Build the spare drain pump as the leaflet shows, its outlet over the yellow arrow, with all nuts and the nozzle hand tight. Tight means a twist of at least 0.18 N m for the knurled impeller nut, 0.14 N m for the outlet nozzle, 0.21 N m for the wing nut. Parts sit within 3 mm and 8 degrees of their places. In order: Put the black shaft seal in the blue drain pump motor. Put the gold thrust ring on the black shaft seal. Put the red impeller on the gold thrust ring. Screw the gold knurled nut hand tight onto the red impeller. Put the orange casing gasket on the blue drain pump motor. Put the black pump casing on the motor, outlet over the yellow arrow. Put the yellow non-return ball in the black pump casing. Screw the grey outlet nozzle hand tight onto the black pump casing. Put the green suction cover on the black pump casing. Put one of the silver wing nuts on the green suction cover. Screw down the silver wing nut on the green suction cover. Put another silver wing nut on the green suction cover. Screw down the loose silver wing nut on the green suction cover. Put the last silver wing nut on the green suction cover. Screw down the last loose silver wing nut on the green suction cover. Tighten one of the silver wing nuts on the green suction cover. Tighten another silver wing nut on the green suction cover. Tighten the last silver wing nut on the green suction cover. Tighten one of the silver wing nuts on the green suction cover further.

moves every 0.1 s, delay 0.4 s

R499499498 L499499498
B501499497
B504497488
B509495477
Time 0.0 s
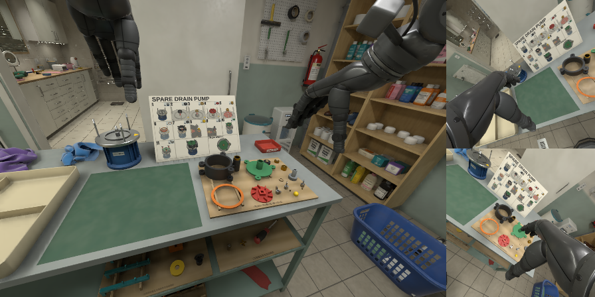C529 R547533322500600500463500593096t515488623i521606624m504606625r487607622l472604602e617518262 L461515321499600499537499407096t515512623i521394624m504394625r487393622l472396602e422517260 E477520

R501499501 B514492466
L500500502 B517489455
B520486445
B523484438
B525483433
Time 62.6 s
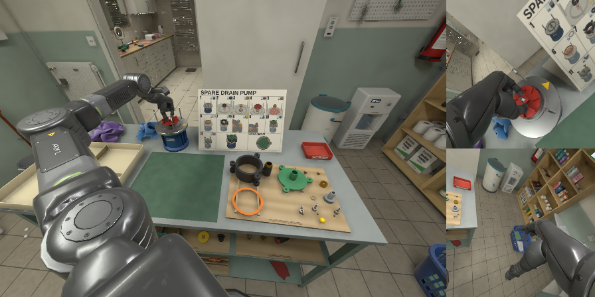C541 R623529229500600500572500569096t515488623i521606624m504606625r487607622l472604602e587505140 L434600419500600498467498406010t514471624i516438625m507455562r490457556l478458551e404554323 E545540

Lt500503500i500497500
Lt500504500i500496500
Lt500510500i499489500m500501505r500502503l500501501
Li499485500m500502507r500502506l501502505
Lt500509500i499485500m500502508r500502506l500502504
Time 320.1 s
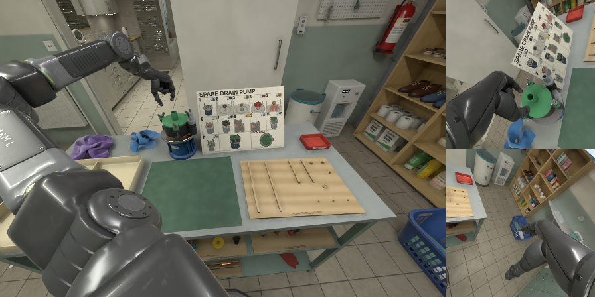C541 R623528229500600500572500569096t515488623i521606624m504606625r487607622l472604602e587505140 L441569397499600501438500422021t515478625i515428626m506456574r490460566l479461559e398531310 E545540

L474481473499494500500
L481486479499495501500
L490492488
hold
L501499501500500500500
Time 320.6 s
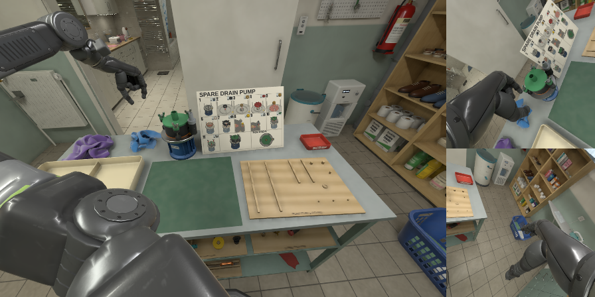C541 R623528229500600500572500569096t515488623i521606624m504606625r487607622l472604602e587505140 L424558379499600501449500414021t515478624i515428626m506456574r490460566l479461559e390523288 E545540

hold
hold
hold
hold
L502499500
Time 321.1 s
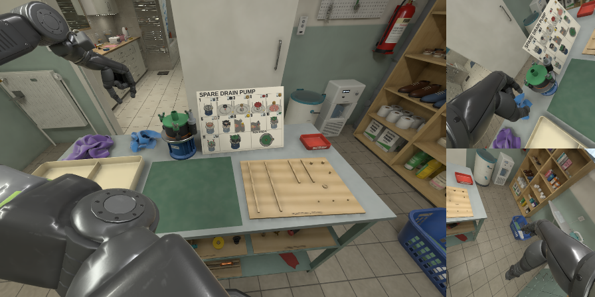C541 R624528229500600500572500569096t515488623i521606624m504606625r487607622l472604602e587505140 L419555375498600500452500412021t515478624i515428626m506456574r490460566l479461559e389522281 E545540

hold
hold
hold
hold
hold
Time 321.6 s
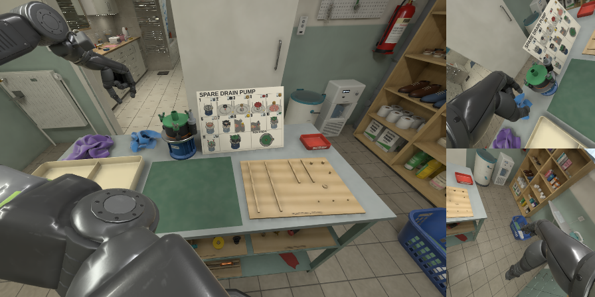C541 R623528229500600500572500569096t515488623i521606624m504606625r487607622l472604602e587505140 L419555375499600500452500412021t515478624i515428626m506456574r490460566l479461559e389522281 E545540

hold
hold
hold
hold
hold
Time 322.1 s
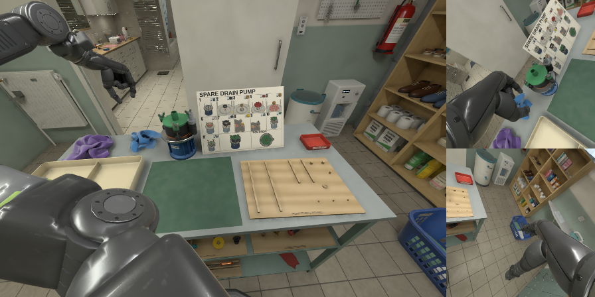C541 R623528229500600500572500569096t515488623i521606624m504606625r487607622l472604602e587505140 L419555375498600500452500412021t515478624i515428626m506456574r490460566l479461559e389522281 E545540

done
